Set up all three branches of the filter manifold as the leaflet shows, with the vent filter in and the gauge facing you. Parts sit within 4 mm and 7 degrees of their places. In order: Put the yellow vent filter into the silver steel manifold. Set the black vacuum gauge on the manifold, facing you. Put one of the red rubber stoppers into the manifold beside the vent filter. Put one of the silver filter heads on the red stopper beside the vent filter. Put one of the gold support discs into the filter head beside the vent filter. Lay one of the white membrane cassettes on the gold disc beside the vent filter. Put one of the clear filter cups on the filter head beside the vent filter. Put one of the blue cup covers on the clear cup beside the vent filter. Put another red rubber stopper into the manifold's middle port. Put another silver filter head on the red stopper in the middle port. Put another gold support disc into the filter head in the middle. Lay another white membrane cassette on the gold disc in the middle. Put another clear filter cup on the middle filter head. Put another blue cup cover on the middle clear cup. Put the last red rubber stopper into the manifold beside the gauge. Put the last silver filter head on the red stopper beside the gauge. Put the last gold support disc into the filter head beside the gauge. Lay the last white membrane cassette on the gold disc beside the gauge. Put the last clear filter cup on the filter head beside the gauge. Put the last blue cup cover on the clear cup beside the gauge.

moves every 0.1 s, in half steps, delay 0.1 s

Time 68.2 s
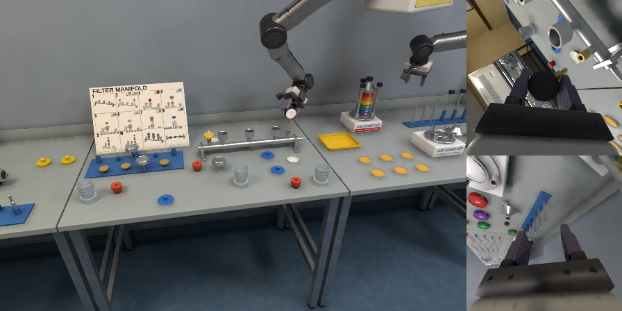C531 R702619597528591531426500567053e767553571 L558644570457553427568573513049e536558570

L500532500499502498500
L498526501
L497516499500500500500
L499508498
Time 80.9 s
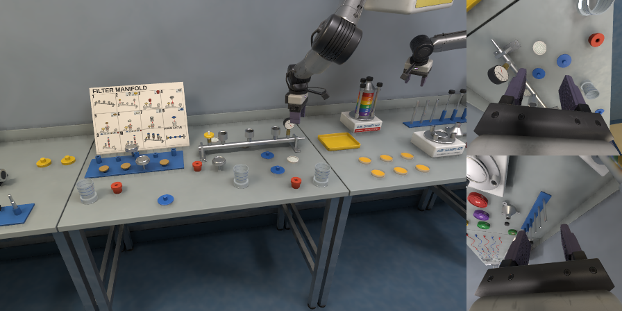C531 R702619597528591531426500567053e767553571 L560634536504600498458500409058e566546468

L479488489501486506500
L485490495501490506500
L493494497e498494497
L497498499
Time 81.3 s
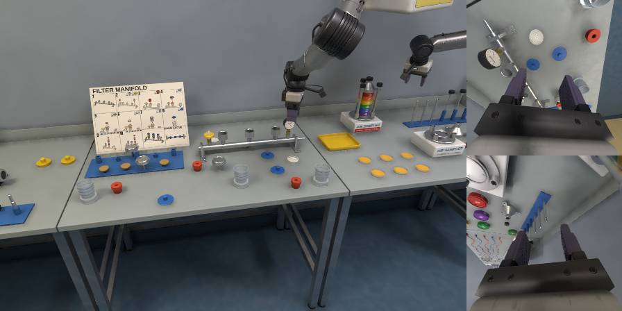C531 R702619597528591531426500567053e767553571 L556631534500600500467500405058e566542466

hold
hold
hold
B502503501
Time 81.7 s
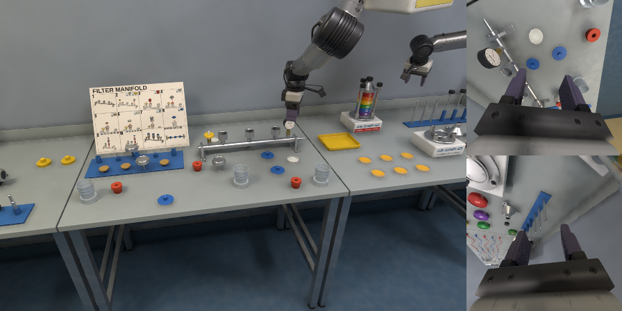C531 R702619597528591531426500567053e767553571 L555631534500600500467500406058e565542466

B504509501
B508517502
B512523504
B514529505
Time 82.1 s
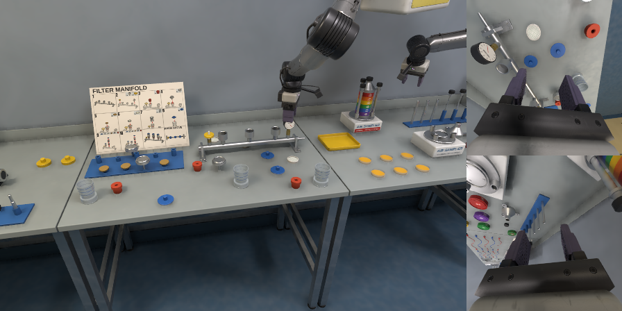C531 R697619596528591531425500566053e763553571 L550631532500600499468499405058e561542465

B517535505
B521540506
B523545507
B525549508
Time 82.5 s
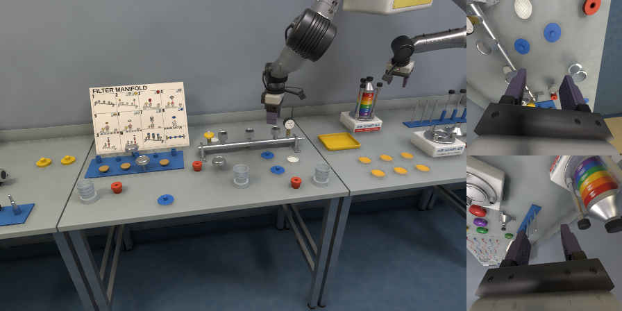C531 R678619594527591532424500565053e746553570 L533631528500600500469500405058e547542460

B528553509
B530556509
B532559510
B533560510
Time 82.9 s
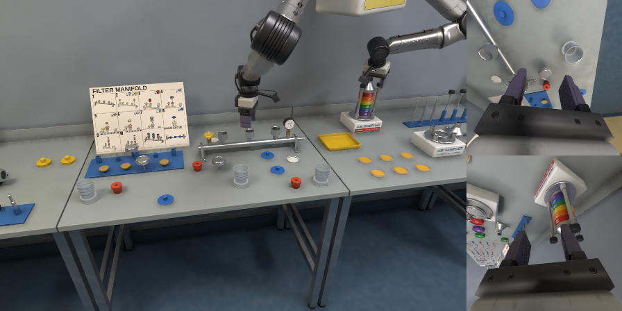C531 R651619590527591533422500563053e720553568 L508631520500600500472500404058e524542454

B535561510
B535561510
B535561510
B536560510
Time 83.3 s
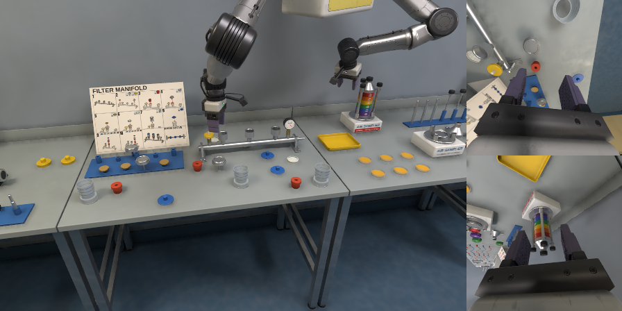C531 R619619586526591534420500561053e690553566 L478631512500600500475500403058e497542446

B536558510
B535556509
B533554509
B531550508
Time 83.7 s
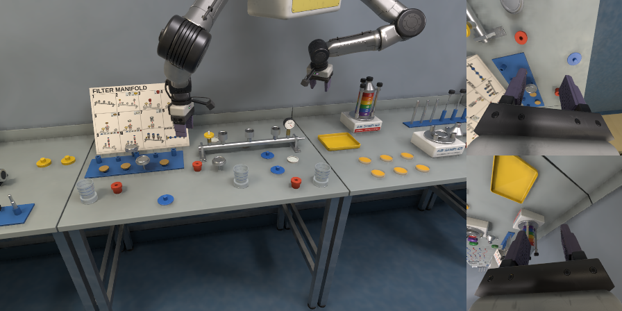C531 R589619583525591534419500558053e660553564 L450631504500600500478500403058e470542438

B530545508
B527541507
B523536506
B521531505
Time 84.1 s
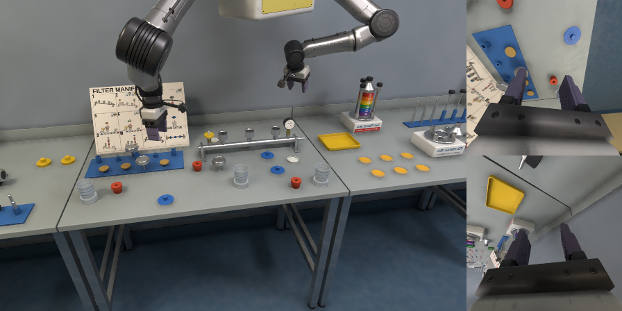C531 R565619580524591535417500556053e635553563 L428631498500600500480500402058e449542432

B517525505
B513520504
B509513502
B505507501
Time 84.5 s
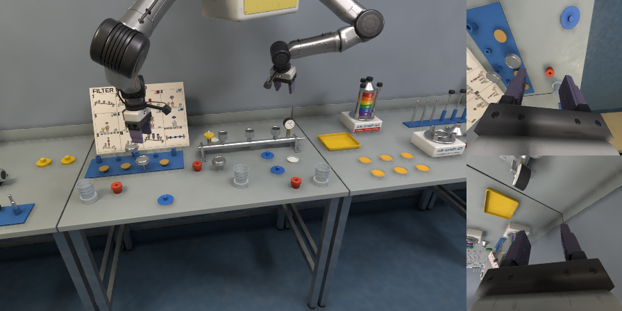C531 R552619578523591535417500555053e621553562 L416631494500600499481499402058e437542428

hold
hold
hold
hold
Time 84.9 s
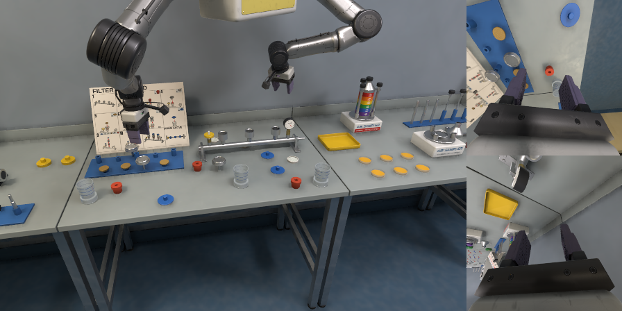C531 R551619578523591535417500555053e619553562 L416631494500600500481500402058e435542428

hold
L492510498
L481524495
L467540492
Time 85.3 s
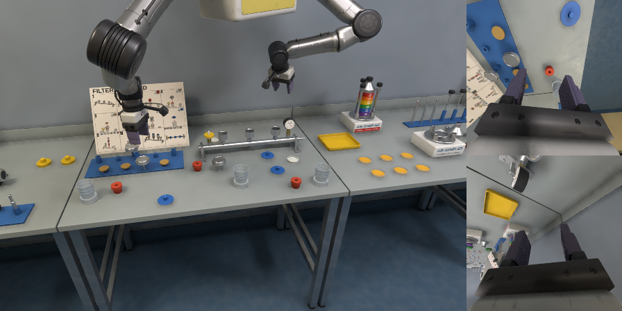C531 R551619578523591535417500555053e619553562 L414633494500600500481499402058e435542428

L455552492
L452558490
L449562489
L446562489500498500500
